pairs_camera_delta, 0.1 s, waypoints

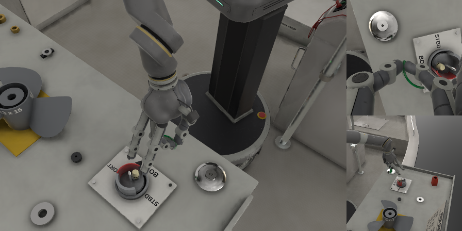R 2 61 788, 12 74 66, -82 45 -35, 0, tips 0 -13 175, 30 106 172, 0 8 178, -30 105 172. Camera 816, 1 -58 -82

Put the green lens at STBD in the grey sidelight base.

position x=-20 y=+21 z=-40 rotation rx=-5.3 ry=+13.2 rz=+35.9 thumb thumb_x=+0 thumb_y=+8 thumb_z=-4 index index_x=+0 index_y=+3 index_z=-2 middle middle_x=+0 middle_y=-14 middle_z=-7 ring ring_x=+0 ring_y=-4 ring_z=+2
